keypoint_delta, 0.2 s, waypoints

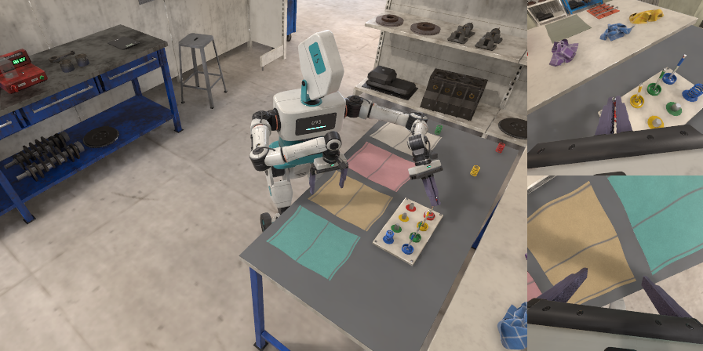R 253 1131 1150, 0 100 0, -97 0 -26, 128. L 681 1108 1028, 27 71 -65, -92 0 -39, 5. Base. Camera 2052, -2 67 74, 100 2 0

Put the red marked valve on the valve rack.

L500509500504500502496500498 B500500500
